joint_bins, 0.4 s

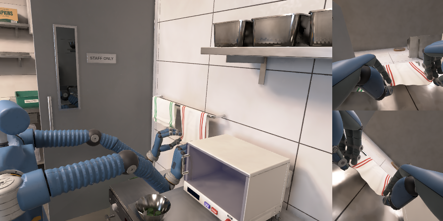R joints 98 -1 17 58 -6 106 -23, 984 -184 322, 93 -19 31, -30 6 95, 3, tips 27 58 198, 37 85 200, 7 87 200, -22 92 193. L joints 91 -5 13 40 -23 94 9, 991 26 325, 84 -45 31, 28 -14 -95, 7, tips 26 -55 198, 37 -93 200, 7 -84 199, -22 -86 194. Torso joints 89. Camera 90 -1157 859, 54 81 -23, 84 -54 4

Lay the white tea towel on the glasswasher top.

127 128 128 130 128 131 128 0 128 132 128 128 126 128 128 124 128 128 123 128 128 128 128 131 128 131 127 0 128 123 128 128 133 128 128 129 128 128 130 128 128
